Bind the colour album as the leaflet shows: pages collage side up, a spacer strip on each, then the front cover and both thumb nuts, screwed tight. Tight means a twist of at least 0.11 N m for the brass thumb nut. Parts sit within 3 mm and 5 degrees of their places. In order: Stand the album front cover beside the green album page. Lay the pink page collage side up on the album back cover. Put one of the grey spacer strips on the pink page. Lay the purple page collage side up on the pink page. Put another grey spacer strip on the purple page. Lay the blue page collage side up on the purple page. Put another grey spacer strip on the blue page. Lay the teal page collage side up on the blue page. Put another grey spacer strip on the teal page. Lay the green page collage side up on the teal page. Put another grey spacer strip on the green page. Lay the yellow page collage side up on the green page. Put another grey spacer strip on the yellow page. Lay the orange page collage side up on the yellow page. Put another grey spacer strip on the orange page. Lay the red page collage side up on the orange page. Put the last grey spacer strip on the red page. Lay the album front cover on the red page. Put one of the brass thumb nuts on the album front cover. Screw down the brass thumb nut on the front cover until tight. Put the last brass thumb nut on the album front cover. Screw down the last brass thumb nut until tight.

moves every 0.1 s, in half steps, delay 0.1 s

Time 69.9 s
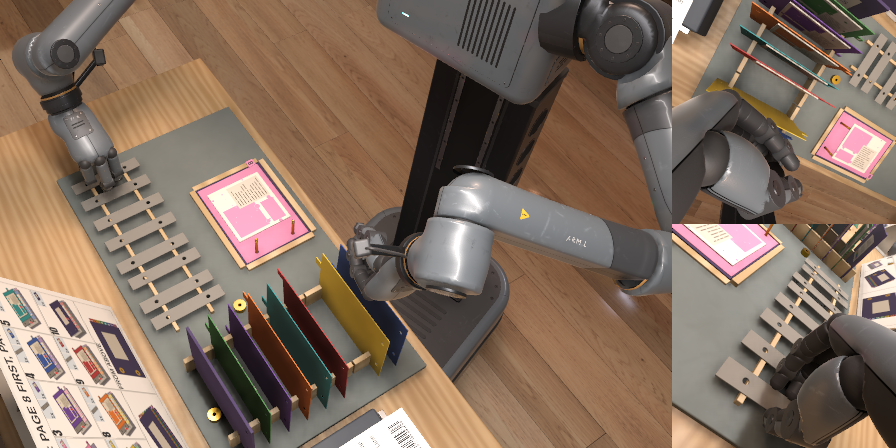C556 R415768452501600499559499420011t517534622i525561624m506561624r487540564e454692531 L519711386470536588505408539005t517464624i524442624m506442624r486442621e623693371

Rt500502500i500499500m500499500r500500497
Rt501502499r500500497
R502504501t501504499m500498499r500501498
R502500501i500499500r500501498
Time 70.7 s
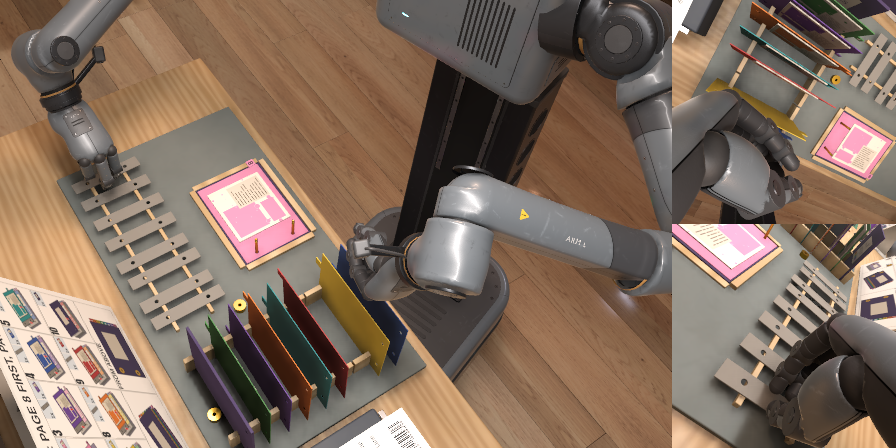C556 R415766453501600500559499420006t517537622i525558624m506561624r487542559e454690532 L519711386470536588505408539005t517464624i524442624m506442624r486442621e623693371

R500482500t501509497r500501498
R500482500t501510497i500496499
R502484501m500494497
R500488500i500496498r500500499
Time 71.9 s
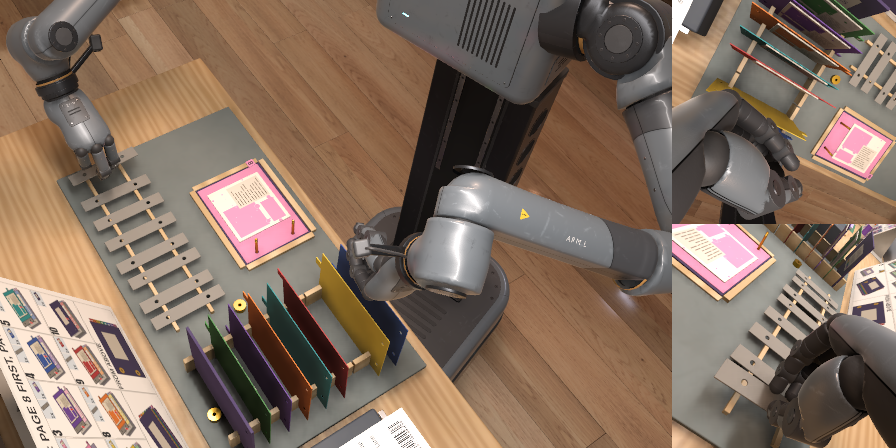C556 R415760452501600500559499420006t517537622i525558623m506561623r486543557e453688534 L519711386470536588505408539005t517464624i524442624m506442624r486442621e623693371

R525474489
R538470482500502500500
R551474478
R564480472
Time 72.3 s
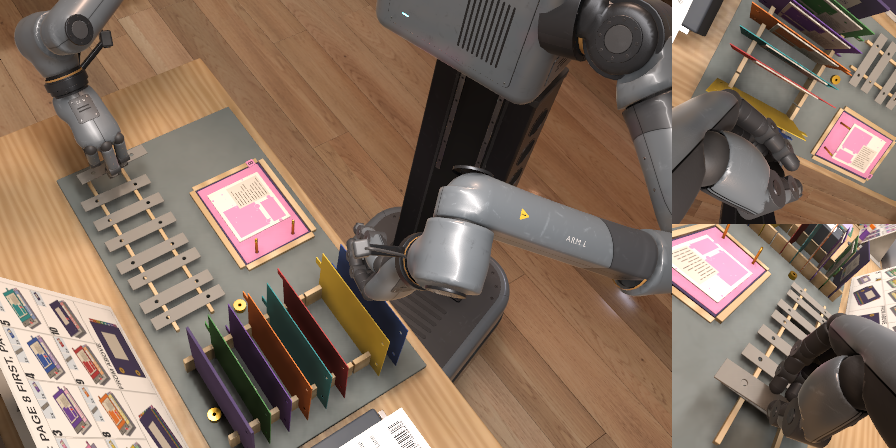C556 R423754449500600500559500419006t517537622i525558623m506561623r486543557e454684537 L519711386470536588505408539005t517464624i524442624m506442624r486442621e623693371

R575488469498502499500
R582496468e505490512
R587500469498502499500
R585500468
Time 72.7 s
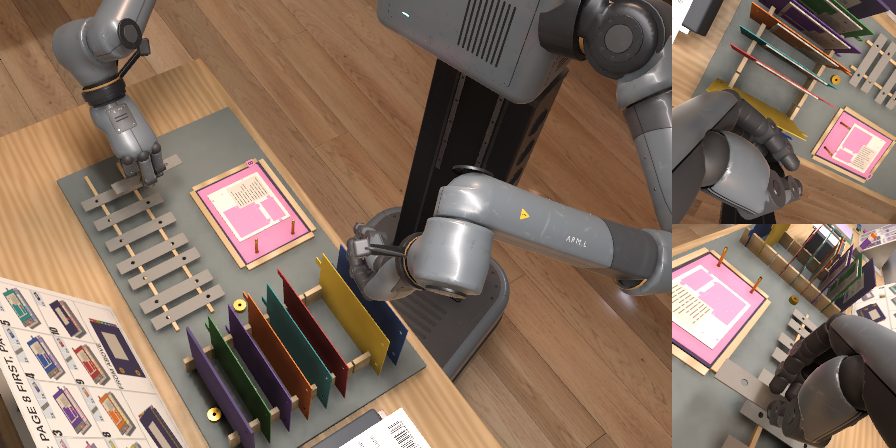C556 R438753443500600499558499418006t517537622i525558623m506561623r486543557e455683539 L519711386470536588505408539005t517464624i524442624m506442624r486442621e623693371

R585500468498502499500
R583496467
R582498468497502498500
R582498468
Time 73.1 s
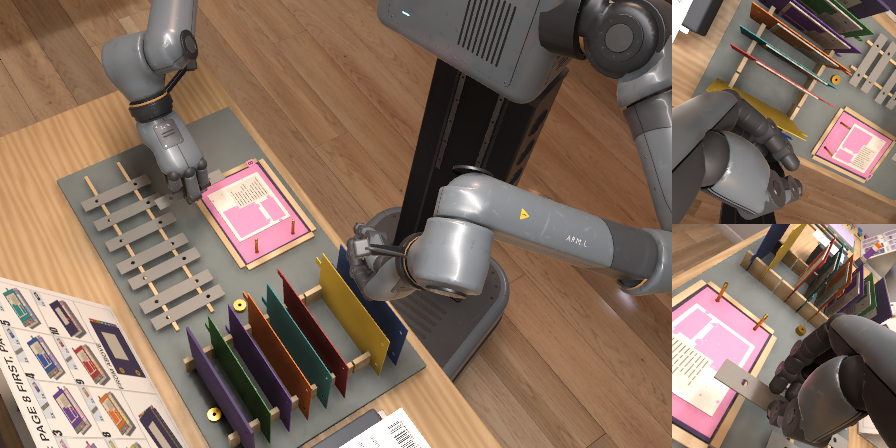C556 R456753436501600498557498418006t517537622i525558623m506561623r486543557e455684539 L519711386470536588505408539005t517464624i524442624m506442624r486442621e623693371

R586500470498502499500
R582500468
R578502468498502499500
R567504471
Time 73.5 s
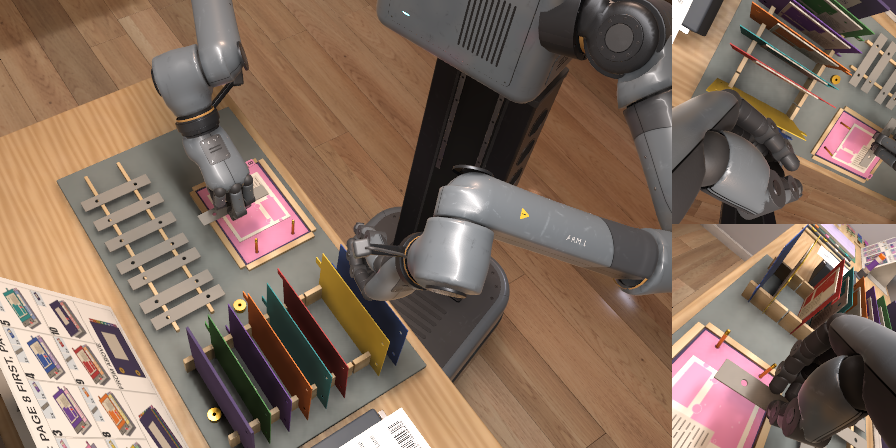C556 R476753428501600497555497417006t517537622i525558623m506561623r486543557e457692535 L519711386470536588505408539005t517464624i524442624m506442624r486442621e623693371

R557506480
R543510485
R532514488
R521514491
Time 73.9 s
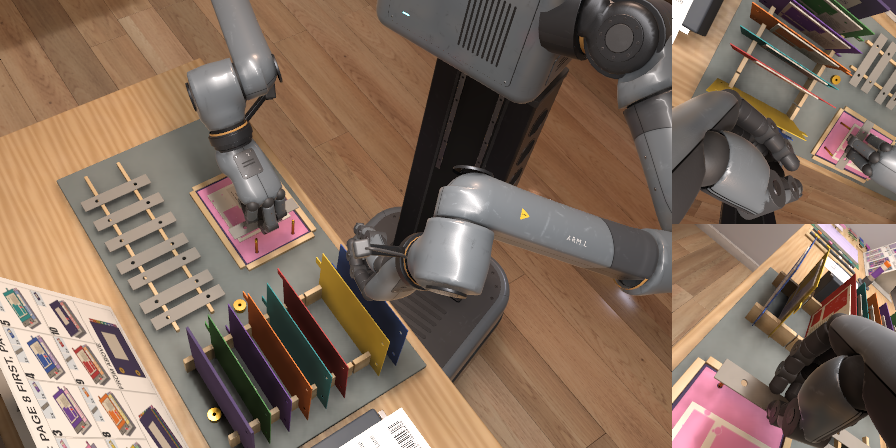C556 R486755424502600497555497417006t517537622i525558623m506561623r486543557e459699532 L519711386470536588505408539005t517464624i524442624m506442624r486442621e623693371

R515514494
R510512494
R506508497
R504504500
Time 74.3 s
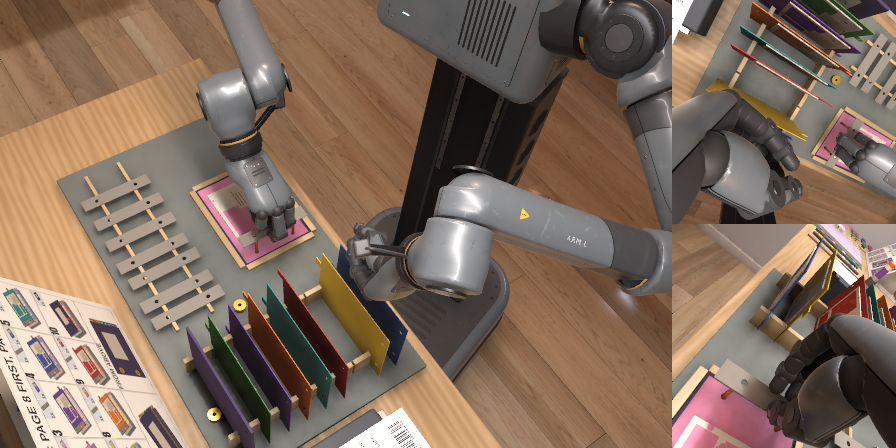C556 R489757423502600497555496417006t517537622i525558623m506561623r486543557e460702530 L519711386470536588505408539005t517464624i524442624m506442624r486442621e623693371

R502502501
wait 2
R500502500
hold
R502504501
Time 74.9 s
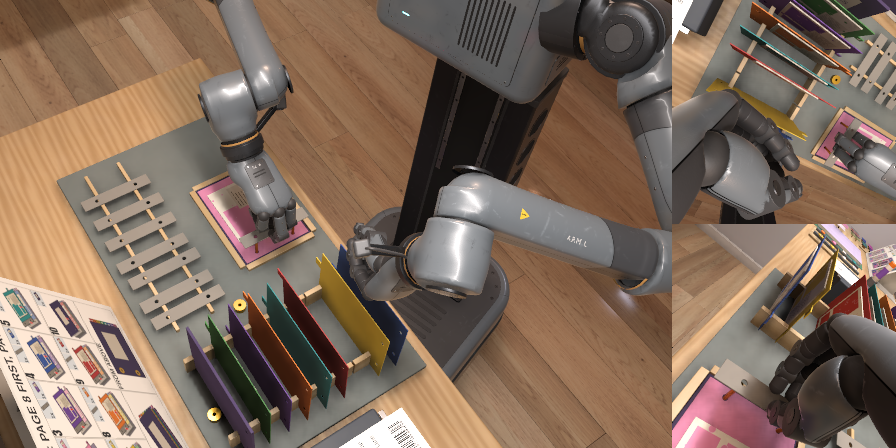C556 R489758423502600497555496417006t517537622i525558623m506561623r486543557e460702531 L519711386470536588505408539005t517464624i524442624m506442624r486442621e623693371

R503506499
R503506499
R500504500
R500506500
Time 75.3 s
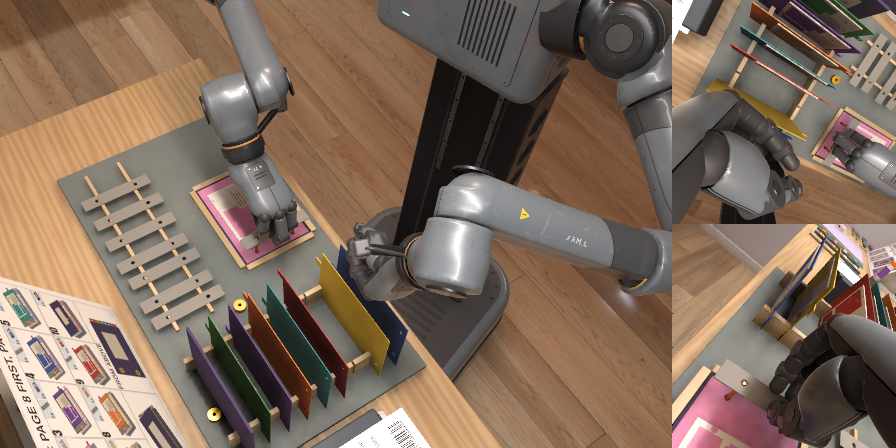C556 R489759423502600497555496417006t517537622i525558623m506561623r486543557e461703530 L519711386470536588505408539005t517464624i524442624m506442624r486442621e623693371

R500506500
R500506500
R502506501
R502504501
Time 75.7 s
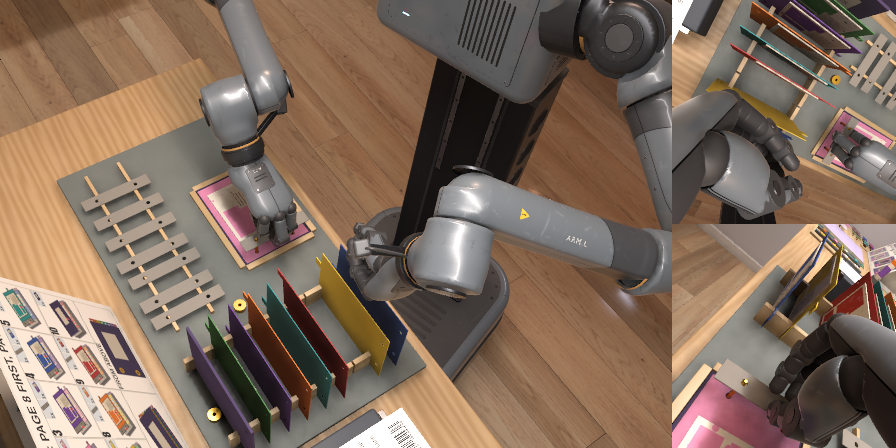C556 R489760423502600497555496417006t517537622i525558623m506561623r486543557e461703530 L519711386470536588505408539005t517464624i524442624m506442624r486442621e623693371

R500504500
hold
hold
hold
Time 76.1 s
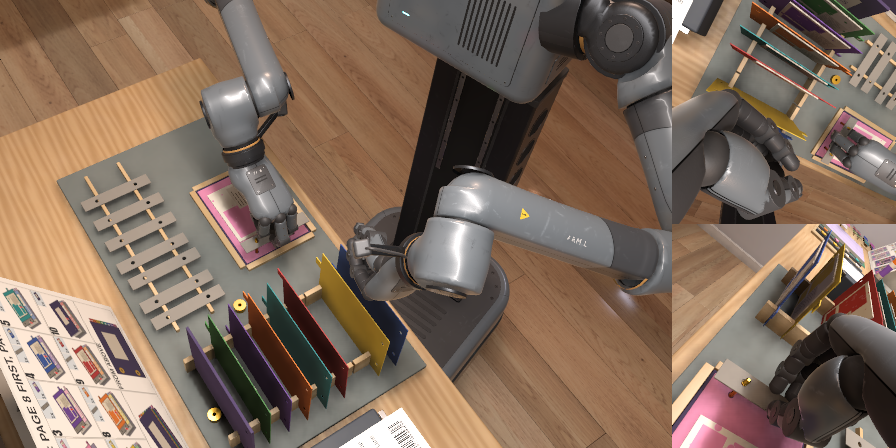C556 R489761423502600497555496417006t517537622i525558623m506561623r486543557e461703530 L519711386470536588505408539005t517464624i524442624m506442624r486442621e623693371

R500502500
R500506500
R500510500
R500512500
R500514500
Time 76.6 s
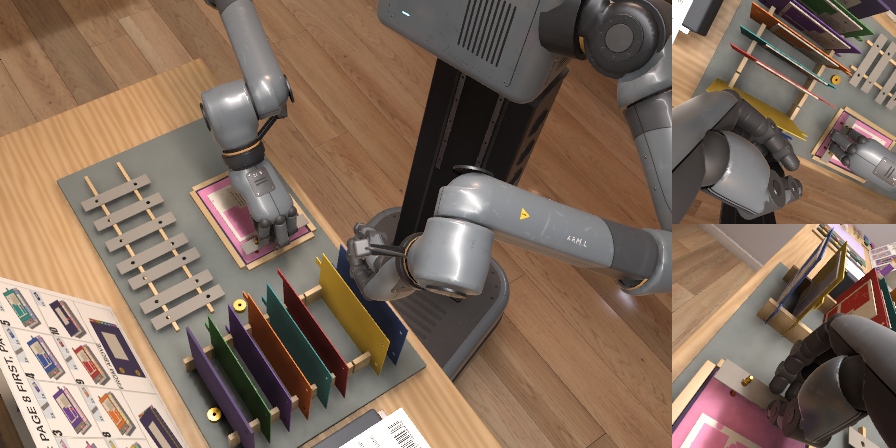C556 R489763423502600497555496417006t517537622i525558623m506561623r486543557e461704530 L519711386470536588505408539005t517464624i524442624m506442624r486442621e623693371

R500514500
R500514500
R499514502
R499510502
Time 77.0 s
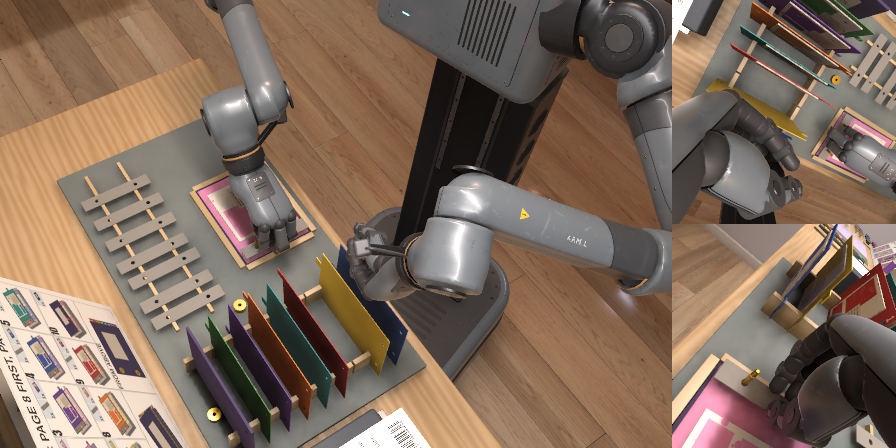C556 R489766423502600497555496417006t517537622i525558623m506561623r486543557e462705530 L519711386470536588505408539005t517464624i524442624m506442624r486442621e623693371

R500506500
R500504500
hold
hold
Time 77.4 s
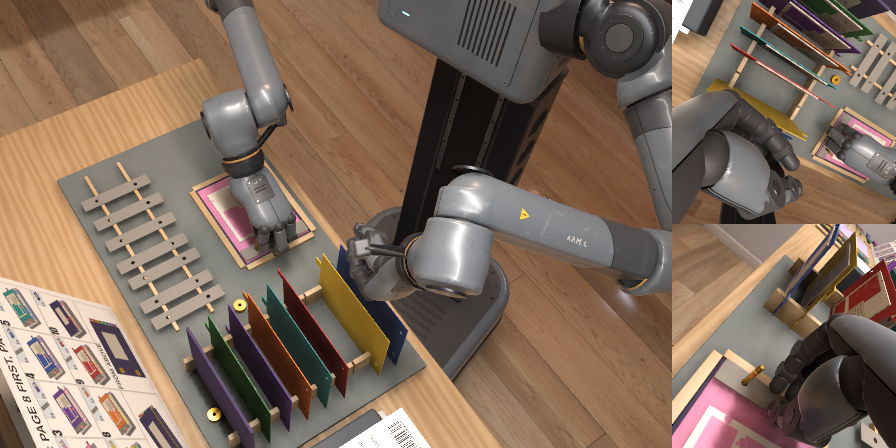C556 R489767423502600497555496417006t517537622i525558623m506561623r486543557e462705530 L519711386470536588505408539005t517464624i524442624m506442624r486442621e623693371

hold
Rt501505498i500499500m500497499r500499502
Rt500496501i500505501m500503500r500499505
Rt500490502i501509502m500506501r500497507
Rt499488502m500507501r500498507
Rt500492501m500504501r500499505
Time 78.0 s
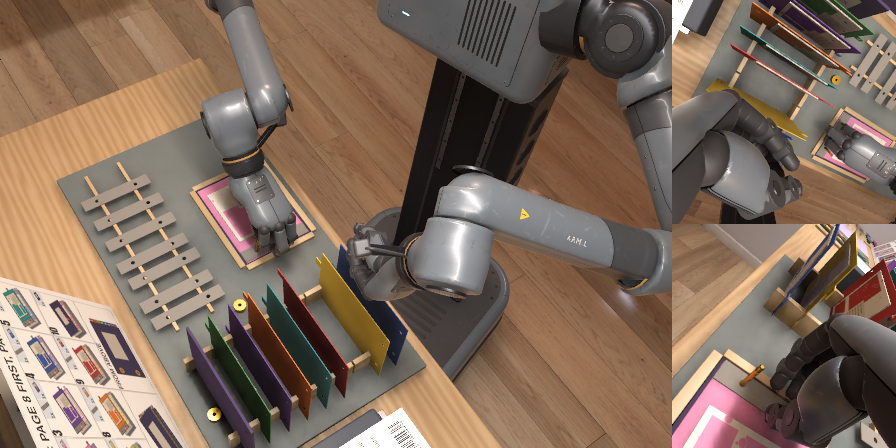C556 R489767423502600497555496417021t517529623i525566625m506566624r487540564e462705530 L519711386470536588505408539005t517464624i524442624m506442624r486442621e623693371

hold
hold
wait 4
R502496501
R502490501
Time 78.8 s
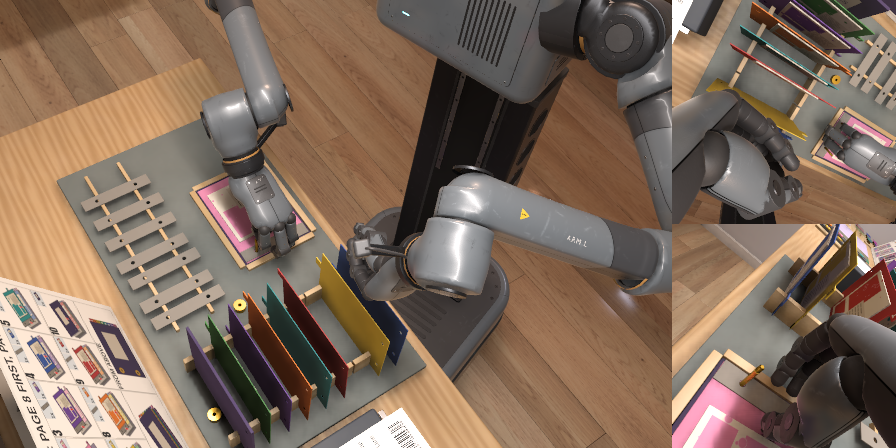C556 R489767423502600497555496417025t517526623i525567625m506568625r487540566e462705530 L519711386470536588505408539005t517464624i524442624m506442624r486442621e623693371

R500480500
R500472500
R500466500
R500462500
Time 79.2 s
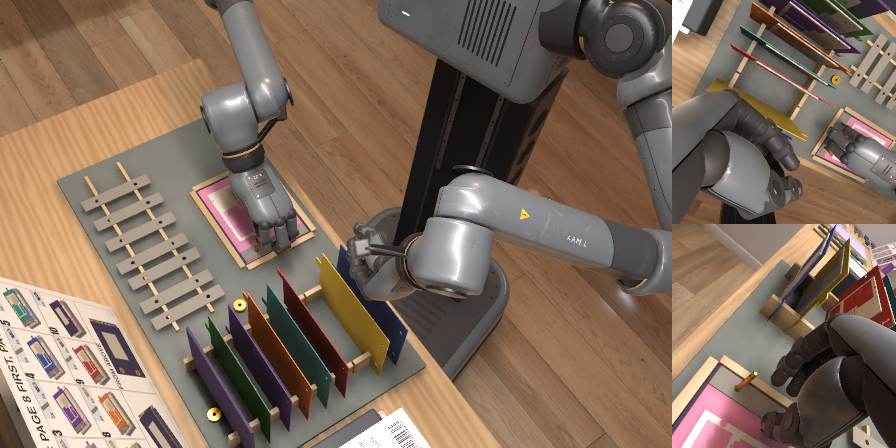C556 R489762423502600497555496417025t517526623i525567625m506568625r487540566e461703530 L519711386470536588505408539005t517464624i524442624m506442624r486442621e623693371

R501462498
R501466498
R500476500
R500484500
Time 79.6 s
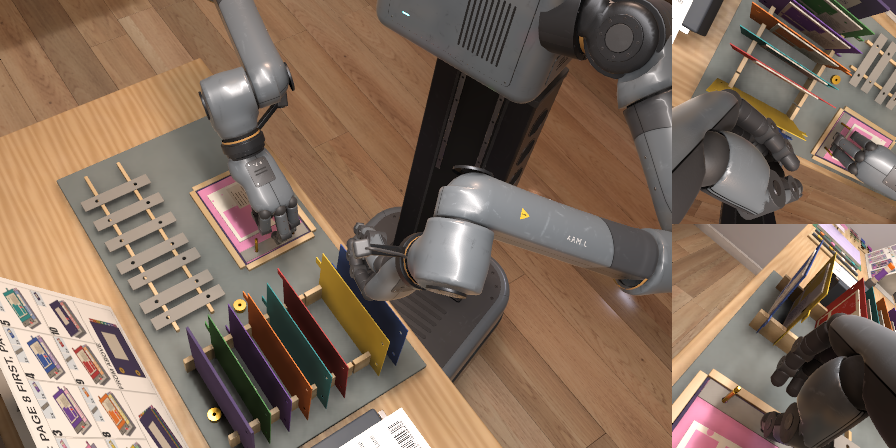C556 R489755423502600497555496417025t517526623i525567625m506568625r487540566e460701530 L519711386470536588505408539005t517464624i524442624m506442624r486442621e623693371

hold
hold
hold
R498498496499504497500t500505500i499494500m500495500
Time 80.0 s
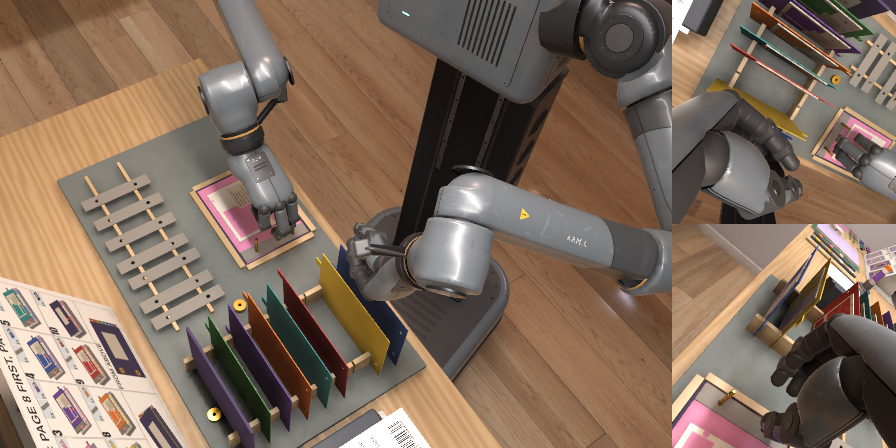C556 R489753423502600497555496417025t517526623i525567625m506568625r487540566e459700530 L519711386470536588505408539005t517464624i524442624m506442624r486442621e623693371

R494496494499508493500
R490494490498516487500t500505500i499493499m500495500
R486492485495522484500t500504500m500495500
R483492481495524481500t500504500i500498500
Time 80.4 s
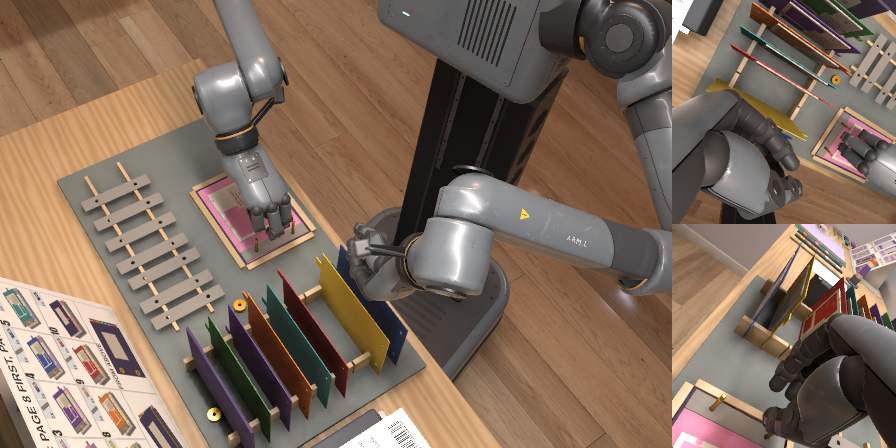C556 R488752421508600495547492412014t517531623i525560625m506562625r487540566e460701531 L519711386470536588505408539005t517464624i524442624m506442624r486442621e623693371

R482490478496524479500t500503499i500498500m500498499
R482490478497526477500t501510497i500494499m500495498r500501498
R482490478496526479500t499500500i500501500m500500501r500500501
R484492479496526479500t499498501m500501501r500500501
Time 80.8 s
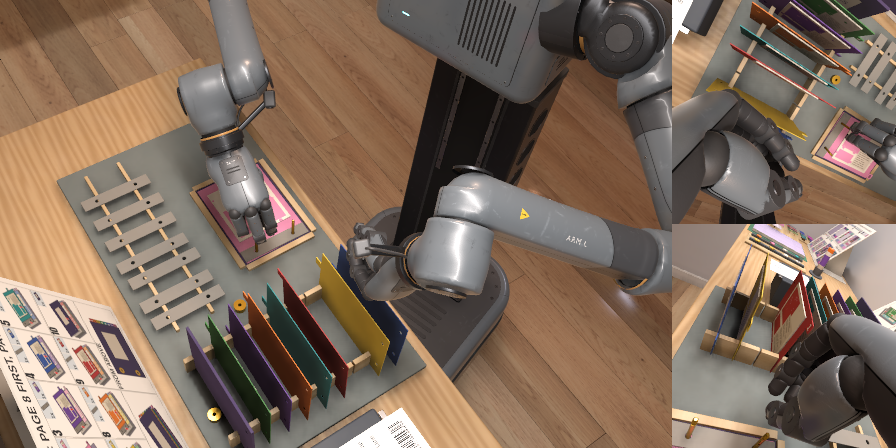C556 R484750415524596488525482405002t518538622i524556624m506557624r487540566e462704532 L519711386470536588505408539005t517464624i524442624m506442624r486442621e623693371

R486492480496526479500
R486490480496528479500i500501500
R483490481496528479500
R483492481496526479500
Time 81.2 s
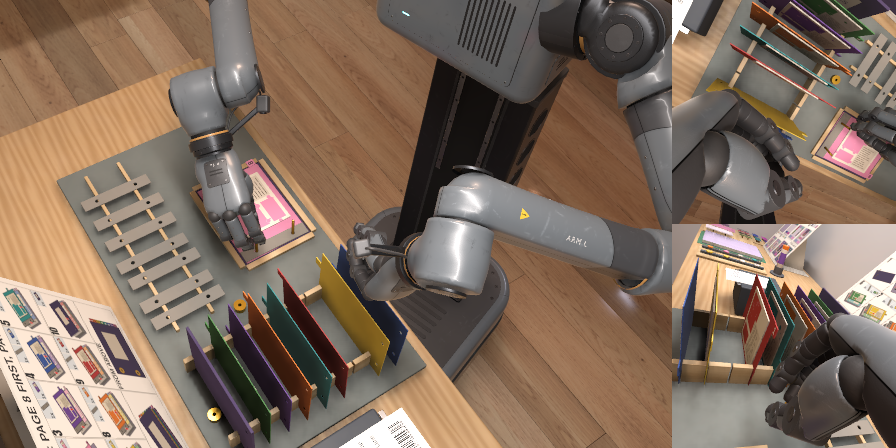C556 R482748411535592481505478403008t517535623i525559625m506559625r487540567e465707533 L519711386470536588505408539005t517464624i524442624m506442624r486442621e623693371

R483492481496526479500
R484492479496526479500
R484492479496526479500
R485494482496526479500
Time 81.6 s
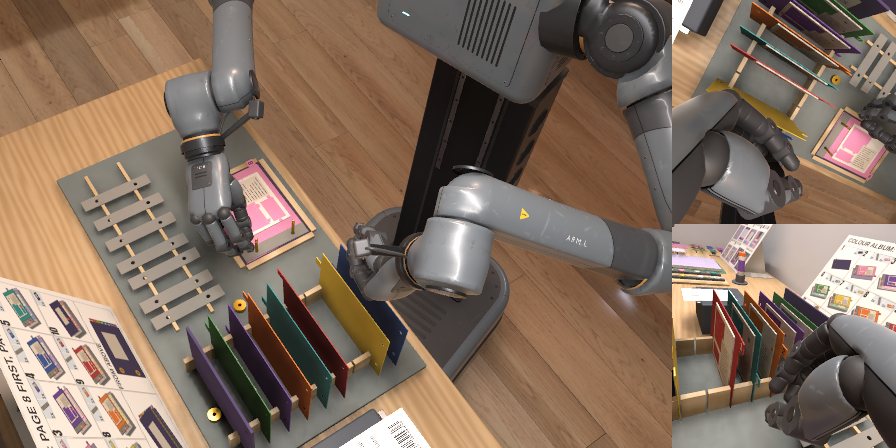C556 R478746406545584469480476405008t517534623i525559624m506559625r487540567e471713533 L519711386470536588505408539005t517464624i524442624m506442624r486442621e623693371

R485494482496526479500
R483492481496526479500
R484492479496526479500
R484490479496528479500
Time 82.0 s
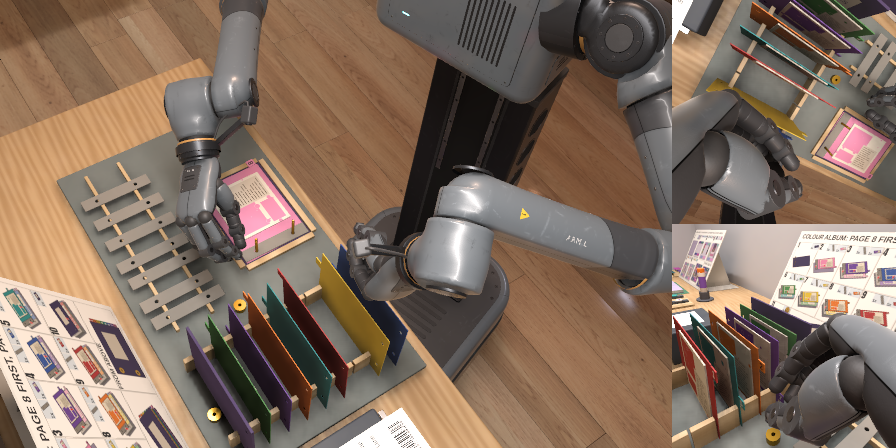C556 R475744401551575457458478412008t517534623i525559624m506559625r487540567e478719531 L519711386470536588505408539005t517464624i524442624m506442624r486442621e623693371

R486490480496528479500
R489492480496526479500
R489494478495524481500
R495498476495522484500
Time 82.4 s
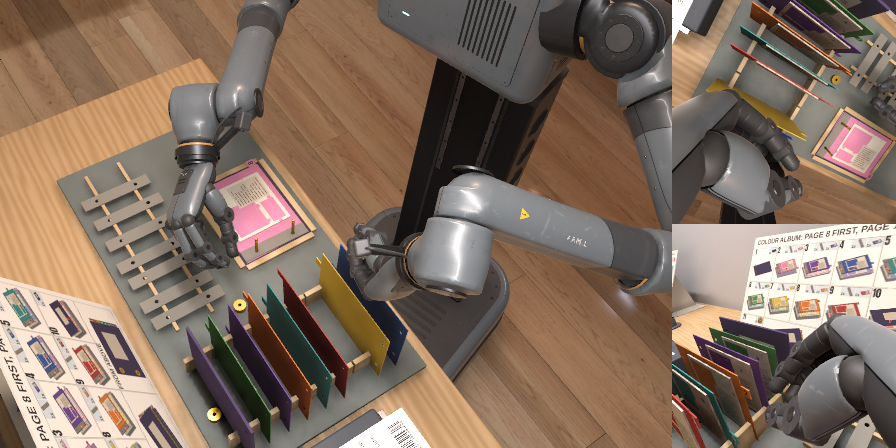C556 R472741396552565445439484423008t517534623i525559624m506559625r487540567e487726527 L519711386470536588505408539005t517464624i524442624m506442624r486442621e623693371

R499500474497520485500
R502504471497518485500
R502508471497518485500
R503508470498518487500
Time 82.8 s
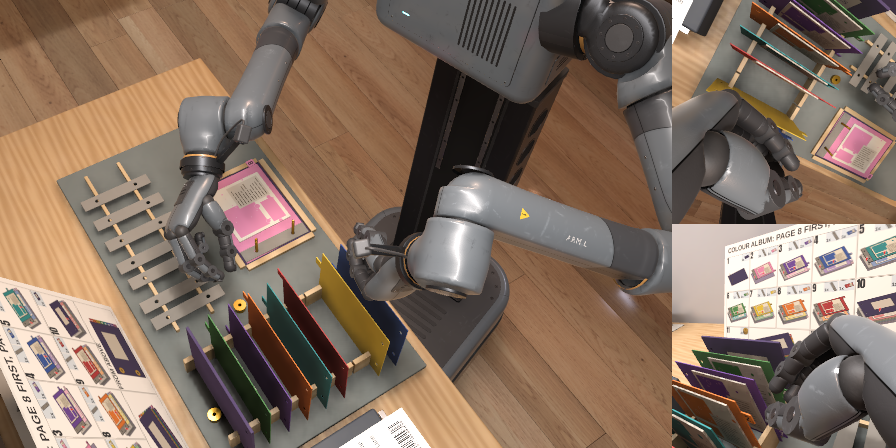C556 R472742390551557436427490433008t517534623i525559624m506559625r487540567e497731520 L519711386470536588505408539005t517464624i524442624m506442624r486442621e623693371

R503508470498518487500
R505506471498518487500
R503506474498516487500e533510470
R502502480499512490500e513506482
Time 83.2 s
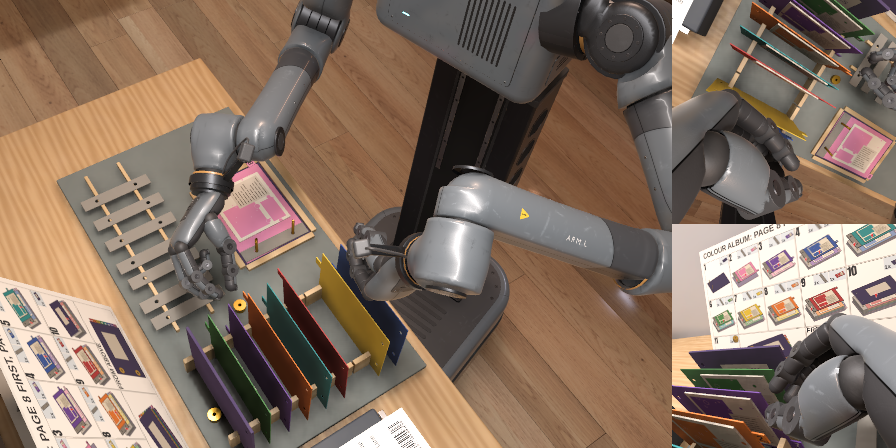C556 R472743383548552429418497443008t517534623i525559624m506559625r487540567e506734512 L519711386470536588505408539005t517464624i524442624m506442624r486442621e623693371

R501502487498508495500e503502490
Re502500497
hold
hold
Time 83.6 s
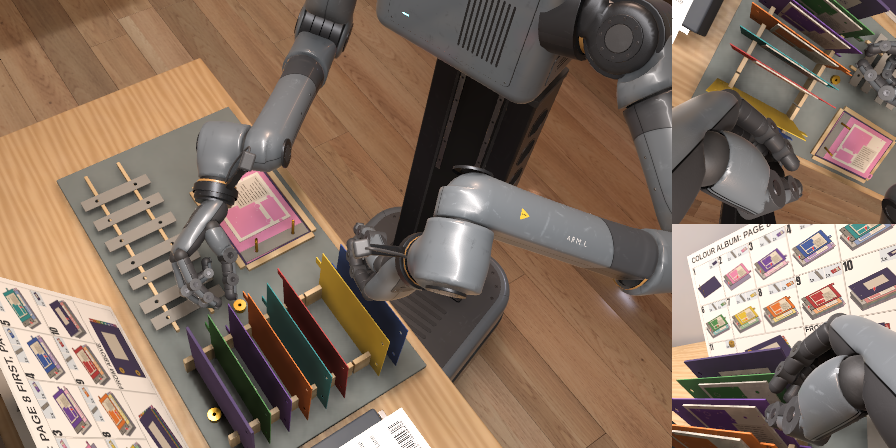C556 R472744382547550427416499446008t517534623i525559624m506559625r487540567e507734511 L519711386470536588505408539005t517464624i524442624m506442624r486442621e623693371

R501500498
R503502495e490498501
R505504491e486498501
R506506490e488500498
R506506490
